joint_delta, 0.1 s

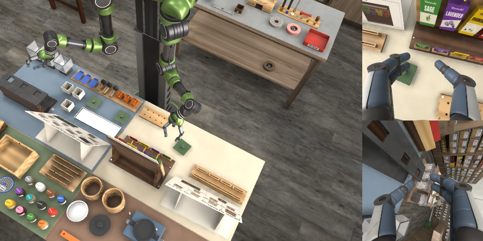R joints 40 -5 126 0 -100 0, 444 -526 1058, 66 -55 -50, 38 -32 86, 32, tips 0 -25 145, 12 23 146, -12 24 147. L joints 55 -15 118 52 -106 43, 382 407 952, 58 11 -81, 15 -99 -3, 50, tips 0 34 145, 12 -33 146, -12 -33 147. Torso joints 726. Base. Camera 1132 732 2602, -46 -17 -87, -48 88 8

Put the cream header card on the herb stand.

done
